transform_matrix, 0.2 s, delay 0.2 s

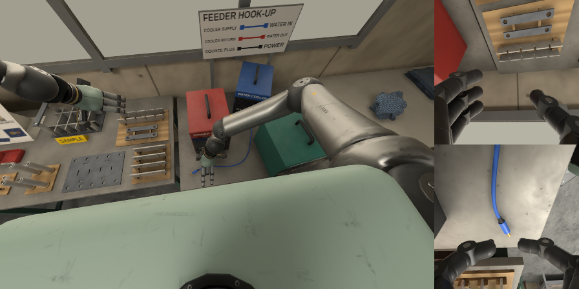R 367 33 86, -6 32 -95, -99 -11 2, 24, tips 0 -21 129, 23 102 130, 0 20 131, -23 103 129. L 563 339 402, 48 -13 -87, 25 97 0, 59, tips 0 39 145, 23 -38 147, 0 -38 146, -23 -38 147. Base. Camera 117 -7 843, 44 -7 -90, -15 -99 0
right matrix: 0.097 -0.994 -0.059 0.367 -0.942 -0.111 0.317 0.033 -0.321 0.025 -0.947 0.086; gripper: 0.024; thumb: 0.000 -0.021 0.129; index: 0.023 0.102 0.130; middle: 0.000 0.020 0.131; ring: -0.023 0.103 0.129
left matrix: -0.838 0.253 0.483 0.563 0.218 0.967 -0.130 0.339 -0.500 -0.004 -0.866 0.402; gripper: 0.059; thumb: 0.000 0.039 0.145; index: 0.023 -0.038 0.147; middle: 0.000 -0.038 0.146; ring: -0.023 -0.038 0.147
base: 0.000 0.000 0.000

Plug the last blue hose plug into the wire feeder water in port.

right matrix: 0.206 -0.974 -0.091 0.372 -0.924 -0.225 0.309 0.058 -0.321 0.020 -0.947 0.048; thumb: 0.000 -0.022 0.129; index: 0.023 0.103 0.129; middle: 0.000 0.021 0.131; ring: -0.023 0.102 0.129
left matrix: -0.837 0.254 0.484 0.563 0.218 0.967 -0.130 0.338 -0.501 -0.004 -0.865 0.402; gripper: 0.060
